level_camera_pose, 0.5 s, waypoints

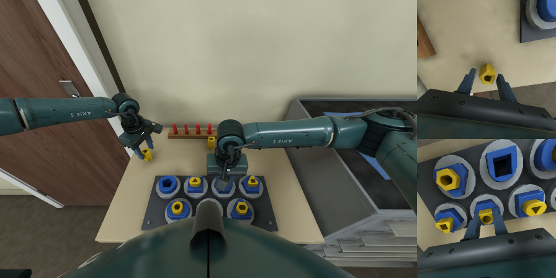R 51 462 253, 0 100 -1, -100 0 0, 26. L -244 468 389, 0 100 0, -40 0 -91, 47. Base. Head 0 46. Camera 514, 0 72 70, 100 0 0
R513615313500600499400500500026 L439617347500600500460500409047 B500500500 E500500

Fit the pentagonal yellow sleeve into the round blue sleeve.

R513616313500600499400500500001 L439617347500600500460500409000
